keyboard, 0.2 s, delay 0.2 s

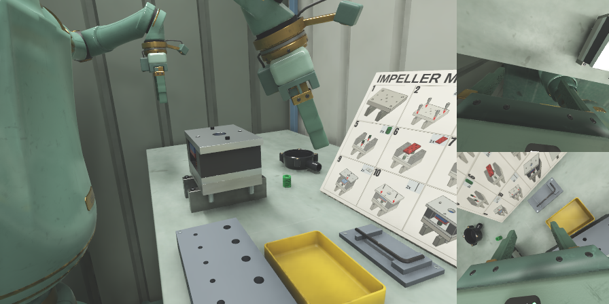R 124 88 406, 38 92 12, -15 19 -97, 70. L -202 55 828, 0 100 0, 29 0 -96, 110. Base. Camera 287, -2 27 96, 100 7 0

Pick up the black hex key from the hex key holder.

R> d9 f12 s3 i1 e7 j3 x7
